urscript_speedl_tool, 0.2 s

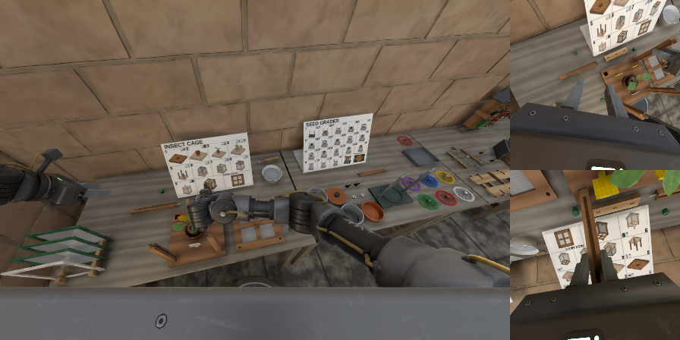R -193 633 362, -14 71 69, -98 0 -20, 21. L -496 469 283, 21 87 45, 91 0 -42, 38. Base. Head 0 52. Camera 830, 0 79 62, 100 0 0

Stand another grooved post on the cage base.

speedl(in_tool([0.008, -0.001, 0.008, 0.00, 0.00, 0.00]), a=5) # right
rq_move(234) # right
speedl(in_tool([0.000, 0.000, 0.000, 0.00, 0.00, 0.00]), a=5) # left
rq_move(166) # left
set_base([0.000, 0.000, 0.00])
set_head([0.00, 0.00])
